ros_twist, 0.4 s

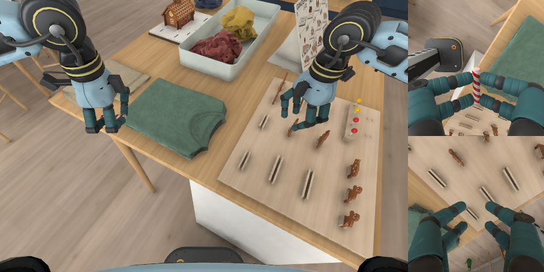R 444 -240 203, -1 1 -100, -93 -37 1, 28, tips 19 -23 131, 19 22 131, -19 23 131, -19 -22 131. L 401 198 242, 0 0 -100, 100 1 0, 5, tips 19 11 109, 19 -11 108, -19 -10 109, -19 12 109. Base. Head 0 55. Camera 126 0 579, 57 0 -82, 0 -100 0

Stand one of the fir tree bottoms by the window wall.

right_twist: {linear: {x: 0.131, y: -0.105, z: -0.113}, angular: {x: -0.01, y: 0.00, z: 1.06}}
right_gripper: {position: 0.029}
right_thumb: {thumb_x: 0.000, thumb_y: 0.000, thumb_z: 0.000}
right_index: {index_x: 0.000, index_y: 0.000, index_z: 0.000}
right_middle: {middle_x: 0.000, middle_y: 0.000, middle_z: 0.000}
right_ring: {ring_x: 0.000, ring_y: 0.000, ring_z: 0.000}
left_twist: {linear: {x: 0.000, y: 0.000, z: 0.000}, angular: {x: 0.00, y: 0.00, z: 0.00}}
left_gripper: {position: 0.000}
left_thumb: {thumb_x: 0.000, thumb_y: 0.000, thumb_z: 0.000}
left_index: {index_x: 0.000, index_y: 0.000, index_z: 0.000}
left_middle: {middle_x: 0.000, middle_y: 0.000, middle_z: 0.000}
left_ring: {ring_x: 0.000, ring_y: 0.000, ring_z: 0.000}
cmd_vel: {linear: {x: 0.000, y: 0.000}, angular: {z: 0.000}}
head: {pan: 0.00, tilt: 0.00}
